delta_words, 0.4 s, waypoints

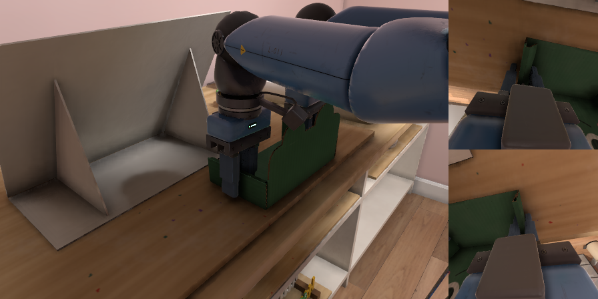R 153 305 608, 0 100 1, 70 0 72, 12. L 11 300 458, -4 100 -4, 70 6 71, 29. Base. Camera 333, -2 46 89, 100 4 0

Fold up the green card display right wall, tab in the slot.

R right 1 away 1 tipaway 0 close 5 L left 2 down 1 near 2 tipaway 0 close 20 B500500500
